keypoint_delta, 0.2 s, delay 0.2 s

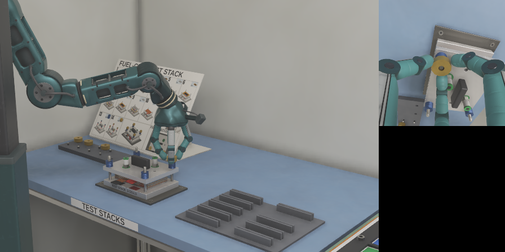R -50 551 1622, -1 100 -1, -85 -1 -53, 28, tips 0 -23 150, 21 12 151, -17 10 150. Base. Camera 641, 0 27 96, 100 0 0

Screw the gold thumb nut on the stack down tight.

R500500499472499527532500475t500495502i498499501m496502502 B500500500
